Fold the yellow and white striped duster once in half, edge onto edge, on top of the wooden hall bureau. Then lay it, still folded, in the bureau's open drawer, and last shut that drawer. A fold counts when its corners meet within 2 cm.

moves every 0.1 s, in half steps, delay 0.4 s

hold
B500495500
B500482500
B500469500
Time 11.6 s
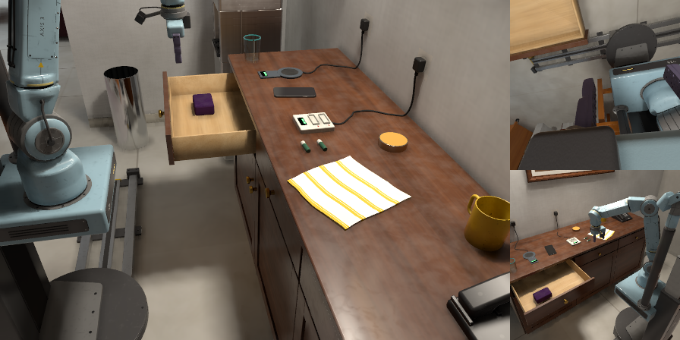C535 R450608542500600499519500402072e396532488

B500464500
B500471500
B500485500
hold
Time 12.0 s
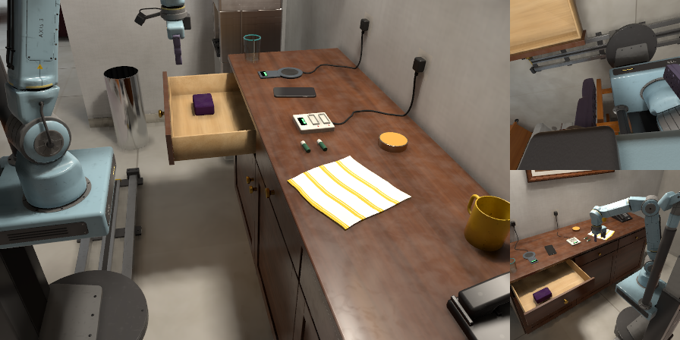C535 R452608535500600499519499402072e397532481

hold
hold
hold
hold
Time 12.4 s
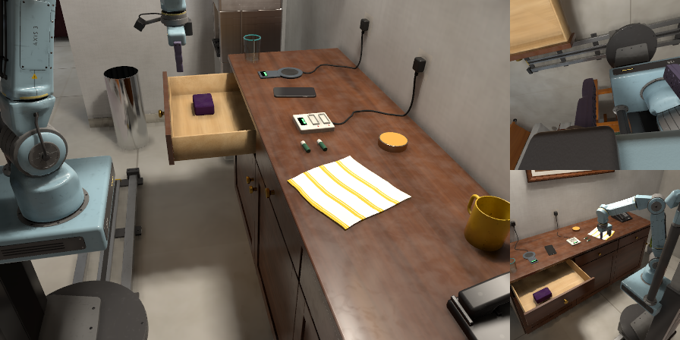C535 R453608527500600500519500402072e398532473

R524500476500498498466
R550502452500496498500
R568504438502494498500
R574504432502494496500
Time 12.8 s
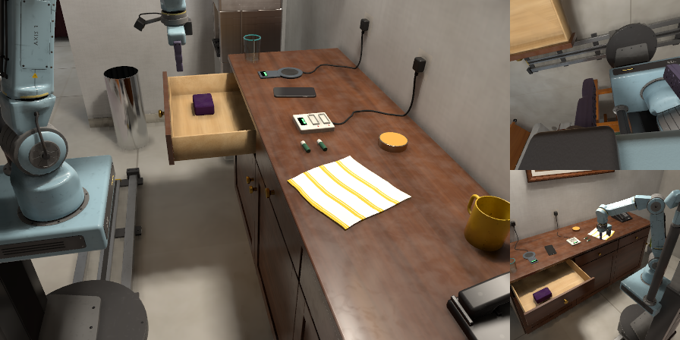C535 R453608528500600499519500402072e398532474

R577506429500494496500
R579510427500492496500
R579512429500492496500
R579514429500494496500
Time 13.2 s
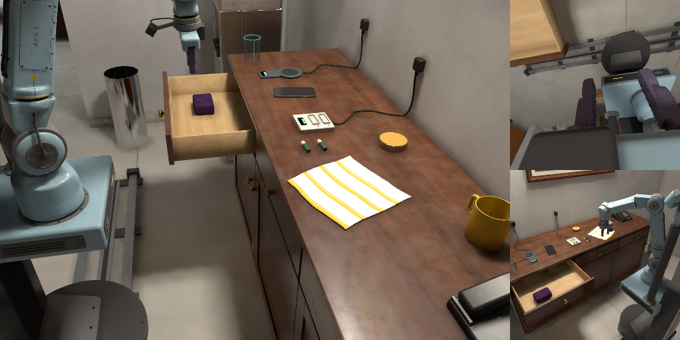C535 R464608517501600501523500403040e401532472

R579516429502494496500
R577518429502494496500
R577520427500492496500
R577522429500492496500
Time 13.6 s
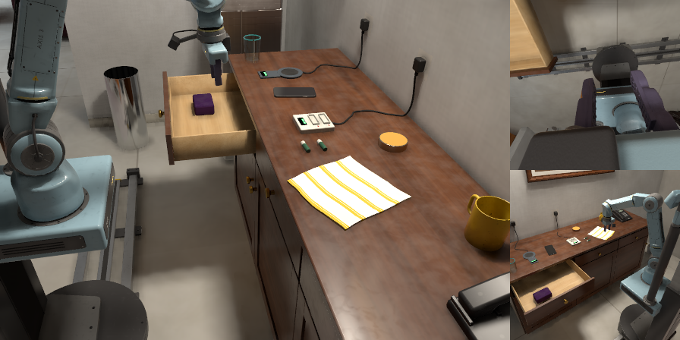C535 R484611499504600501529500404038e410534470

R574526430503494494500
R574528430503494494500
R574530432500492496500
R574532432500492496500
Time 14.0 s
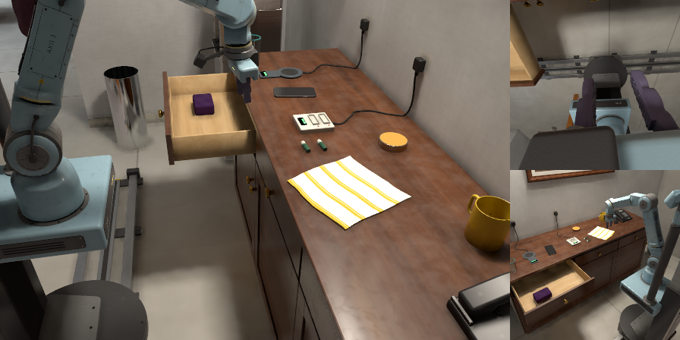C535 R500615484506600503534501406038e422538468

R572534432502492496500
R570536432503492494500
R572540432503492494500
R572540434503492494500
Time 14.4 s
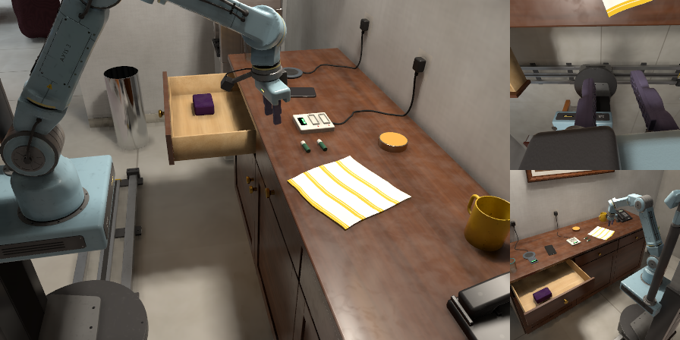C535 R517622468509600504540501408038e436545463

R572542434502492496500
R570544436500492496500
R568548438501494494500
R563550441503494494500
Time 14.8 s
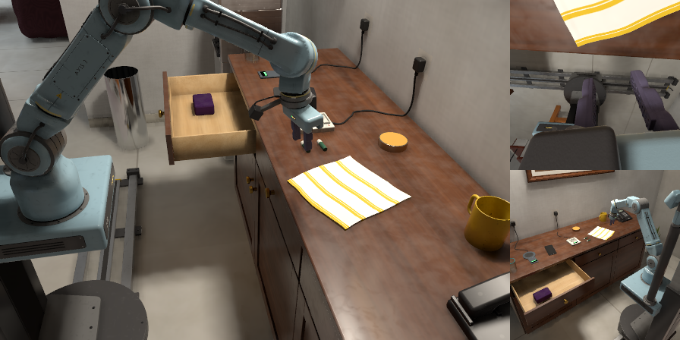C535 R533630453512599507546501411038e450556455

R555554449502492496500
R546558458500494496500
R537558465500496496500
R531550473502496496500
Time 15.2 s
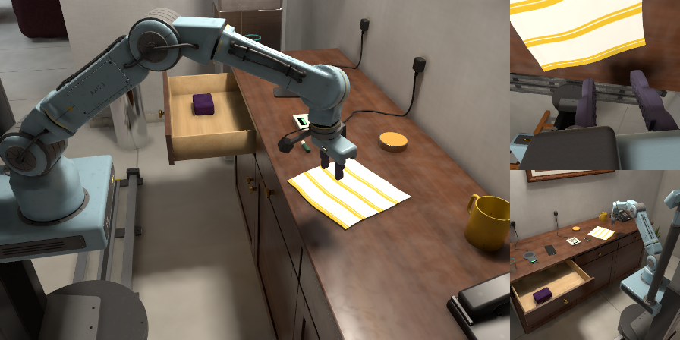C535 R548640440514599509551501414038e462572446

R517528485
R506510497
hold
hold
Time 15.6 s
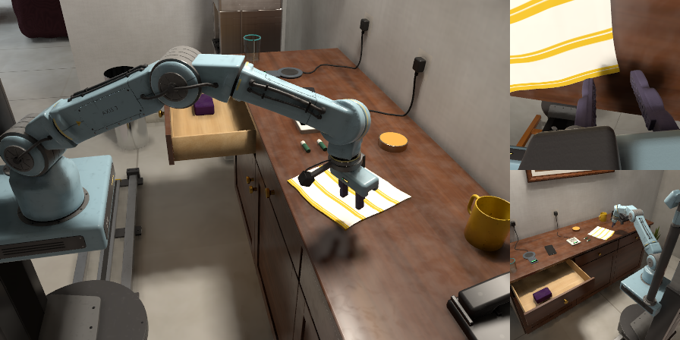C535 R556652431516598511555500416038e470586440

R492522499495500506500
R486544497491500513500
R490552499493500513500
R496544500495500508500
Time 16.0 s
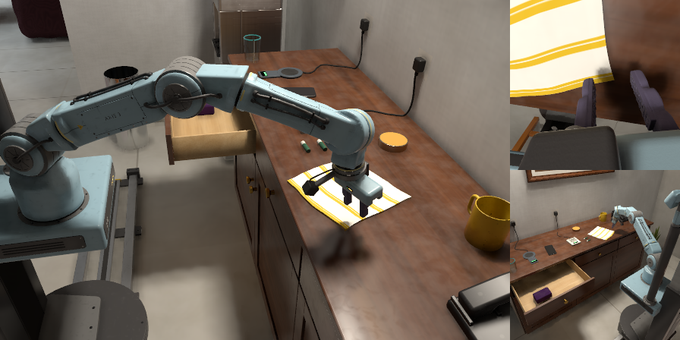C535 R557654431516598511555500416038e471588440

R498536498496500504500
R500528500498500502500
hold
R500512500500500500489
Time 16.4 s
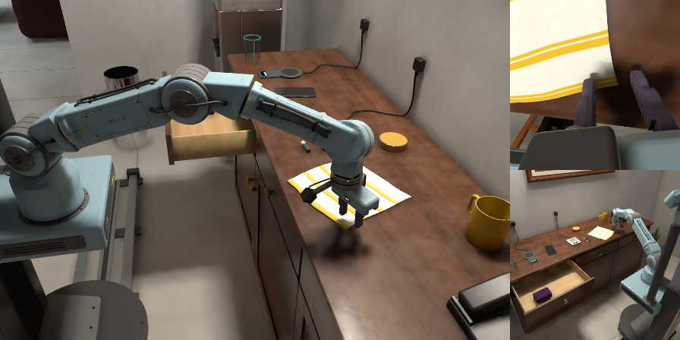C535 R555664430508600506555500416038e473593442

hold
hold
hold
R500512500500500502489
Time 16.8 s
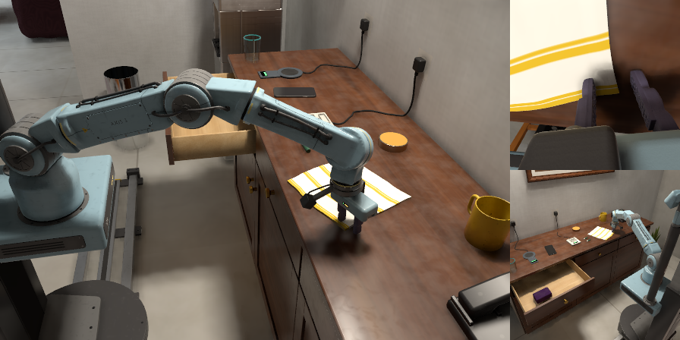C535 R555666430508600505555500416037e474594442

hold
hold
hold
R500512500500500500484
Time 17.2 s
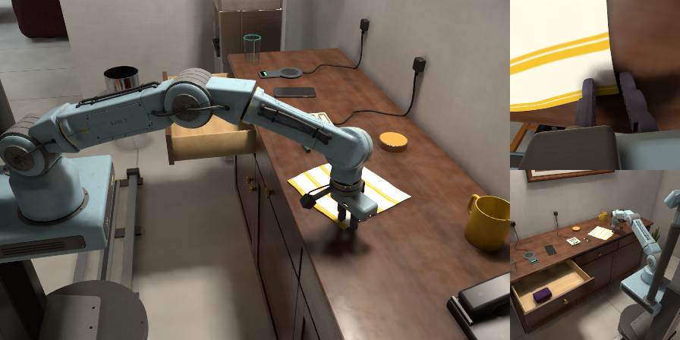C535 R555666430508600505555500416021e474595442

hold
hold
hold
hold
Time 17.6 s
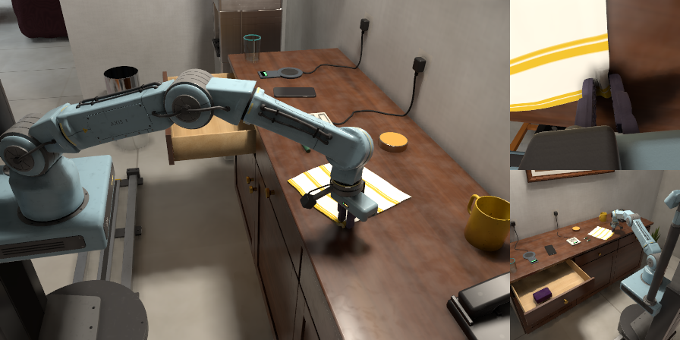C535 R555666430508600504555500416010e474595442

hold
hold
hold
R495484508
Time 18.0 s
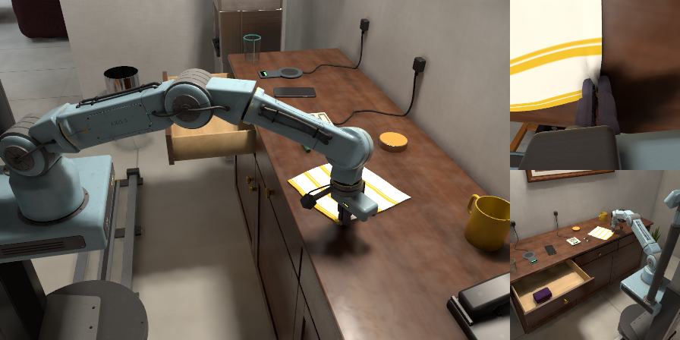C535 R555666430508600504555499416004e474595442

R491456515
R484436527
R477436536
R467444549
R460454561
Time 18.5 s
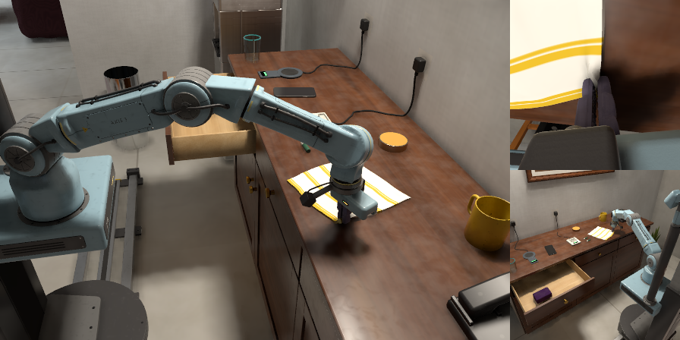C535 R554662432507600505555500416004e473591443

R454468570
R451484572
R454502570
R456518568
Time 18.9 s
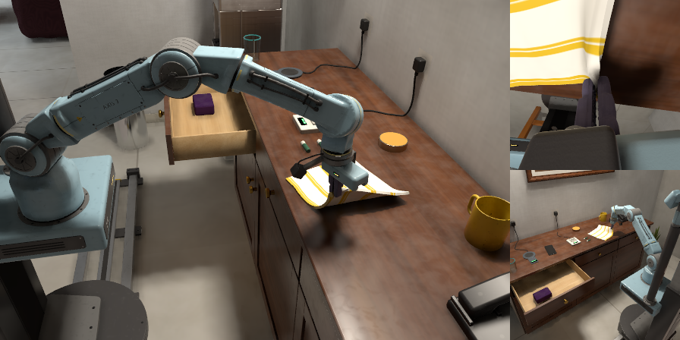C535 R547649442508600505555500416004e466577449

R458530565
R463538557e487486537
R470542546
R475544538
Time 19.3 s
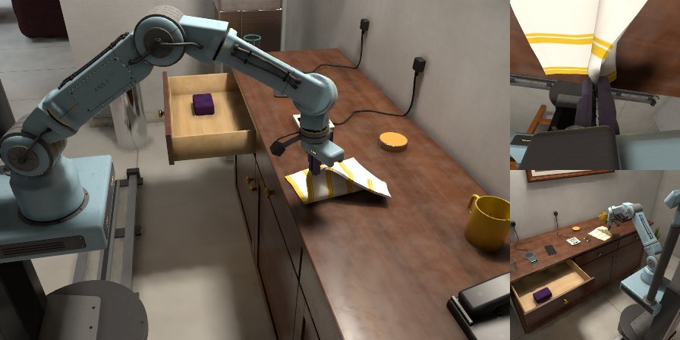C535 R537649457508600505554500416004e459566457

R479540528
R486532521502500500521
R493520511
hold
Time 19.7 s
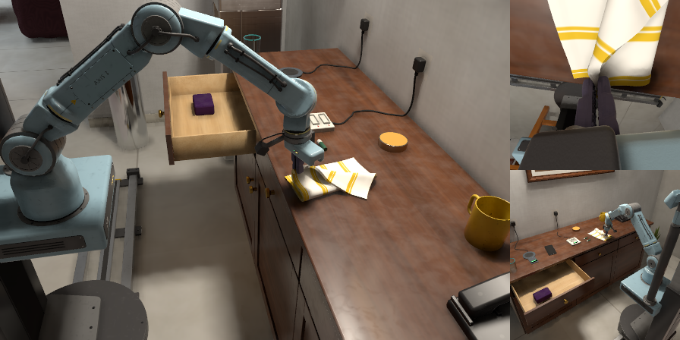C535 R530658468507600504555500416004e457565464

hold
R500500500
hold
hold
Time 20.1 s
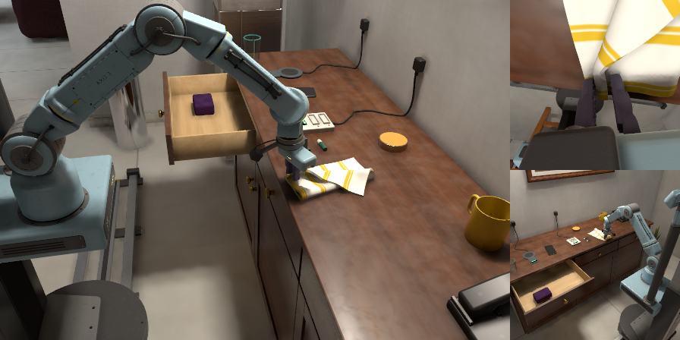C535 R528663471507600505554500416025e458565465

R504468500503500494500
R514438499507500489515
R543436490509500485500
R576458481512500483500
R593480472512500483500
R595494468512500481500
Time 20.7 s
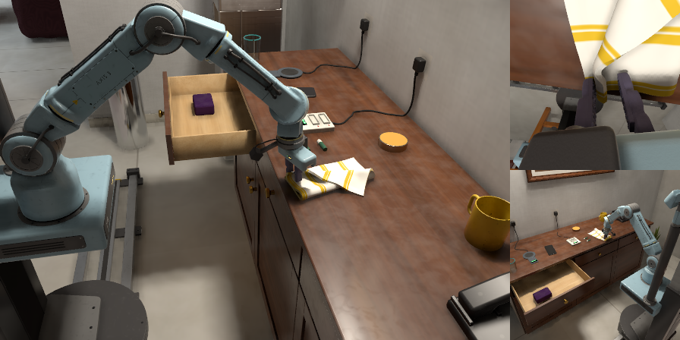C535 R529658471510599507555500416025e455562463

R591504468512500483500
R583506467512500483500
R575506467511502485500
R571510466509502487500
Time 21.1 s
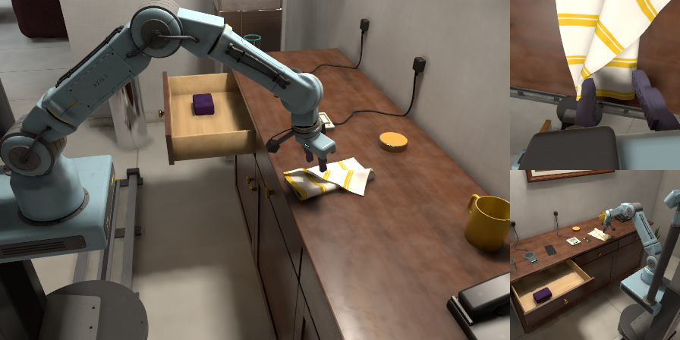C535 R545650466523596515555500416040e461569456

R565512470507500487500
R557512473507500489500
R532506483505500492500
hold
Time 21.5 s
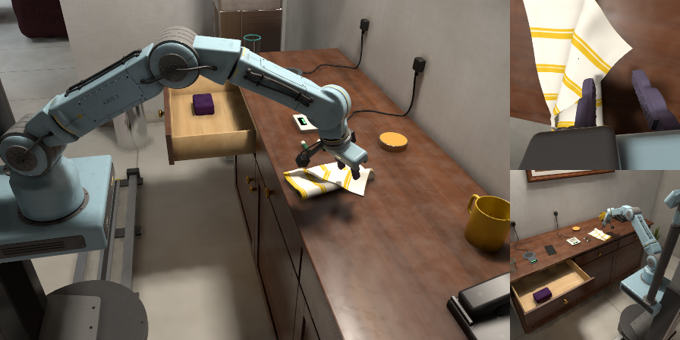C535 R563651459533592522554501416040e469582449

R500500500
hold
hold
hold
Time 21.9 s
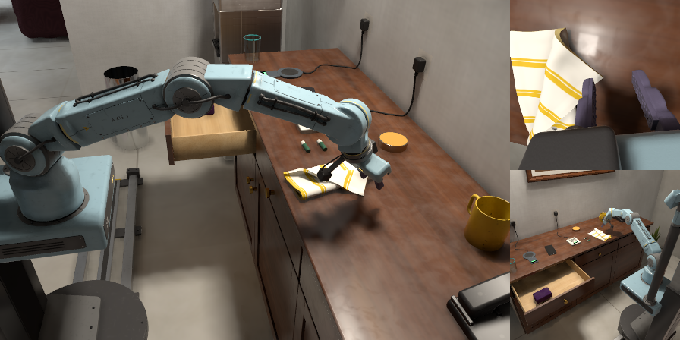C535 R572653455539588526555500417040e473591445

R489518513495508510500
R478538526490514517500
R479546528490516517500
R487546513491514515500
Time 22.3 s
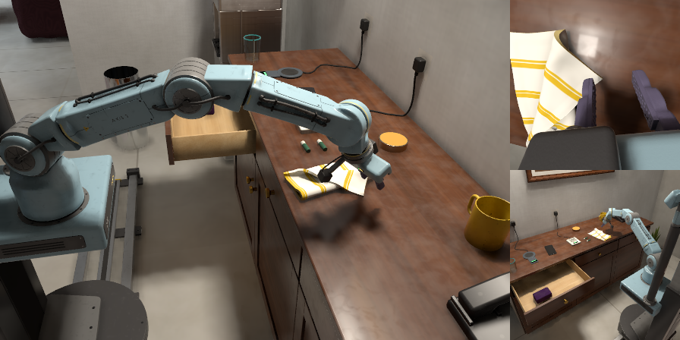C535 R572653455539588526555500416040e473591445

R493544505493508509500
R498534504498502504500
R500518500
R500510500
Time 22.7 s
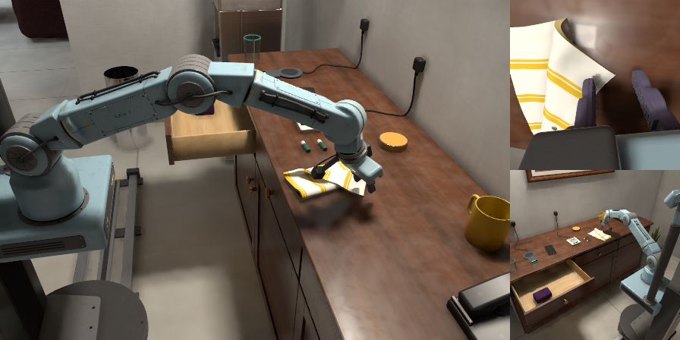C535 R569661459532593517546500411040e474593453

R500510500500500502489
hold
hold
R500510500500500500500
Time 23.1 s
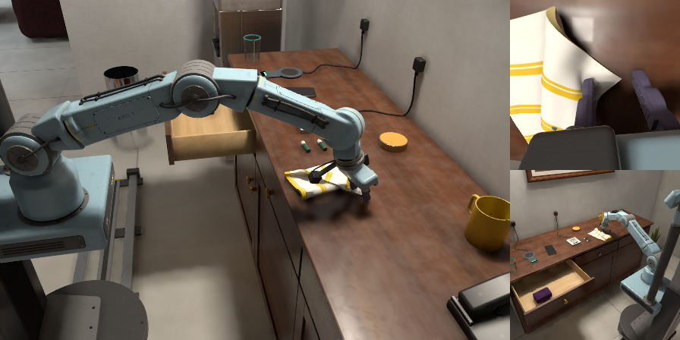C535 R568665460530594515544500410040e475595454

R500510500500500500489
hold
hold
hold
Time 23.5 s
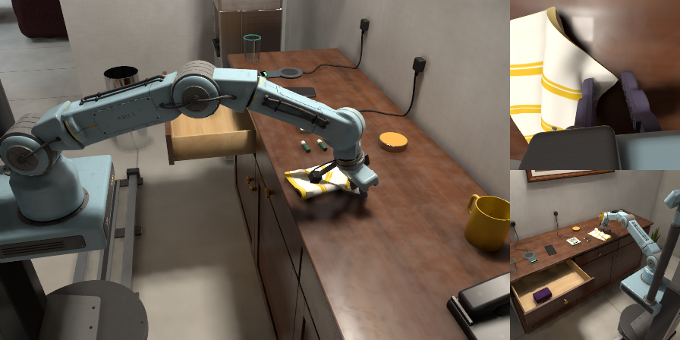C535 R568665460529594515544500410029e475595454

R500510500500500502482
hold
hold
hold
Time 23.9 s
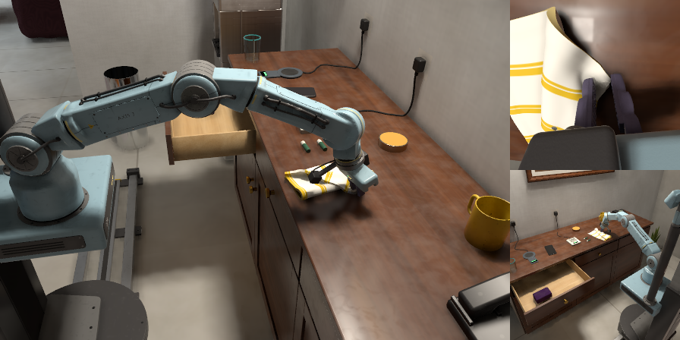C535 R568665460530594515544500410018e475595454

hold
hold
R499480506500502500500
R501450516500506500500
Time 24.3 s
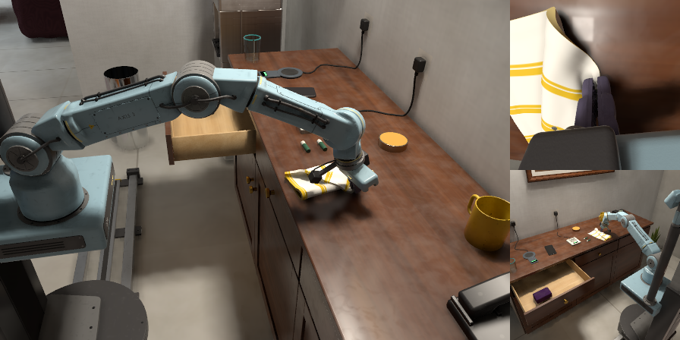C535 R568665460529594515544500410003e475595454

R501434534500508500500
R502440550500508500500
R504454565500508500500
R503468577500508500500
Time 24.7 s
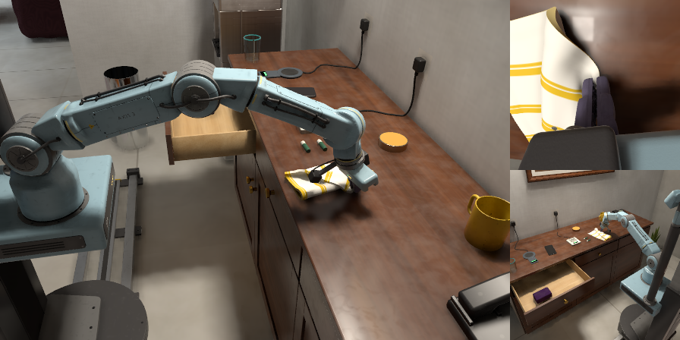C535 R568664460529595515543501410003e475594455

R503496579500508500500
R503518577500508500500
R504536567500508500500
R504542551500508500500
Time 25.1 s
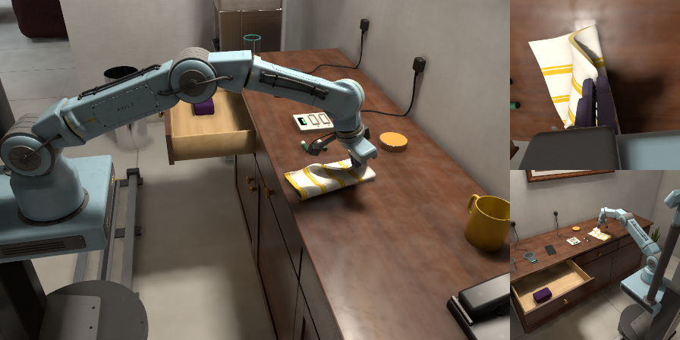C535 R569650472530594513537501407003e473590464

R501544536500506500500
R502540524500506500522
R501524512
hold
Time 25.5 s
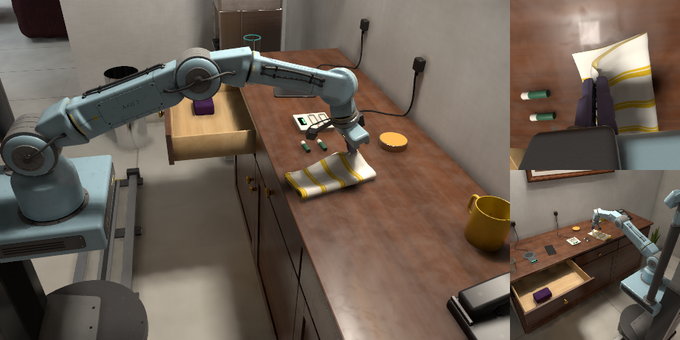C535 R569655488531595510531500405003e474596474

hold
hold
hold
hold
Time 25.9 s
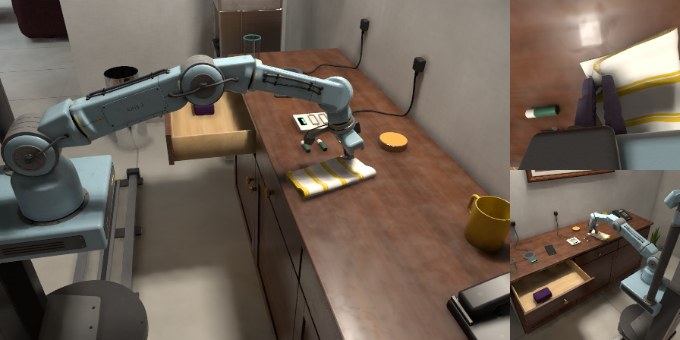C535 R570662492531595509528500404019e474599476

hold
R498476500498494500500
R496454500498488502515
R491454493496478502500
R483470486494468503500
R474478480492464503500
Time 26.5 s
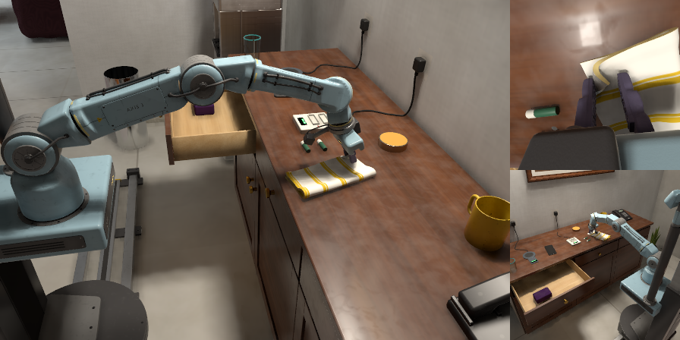C535 R570661492531595509528500404025e474599476

R470480475492464501500
R468484473494464503500
R466488473494464503500
R468494473492464503500
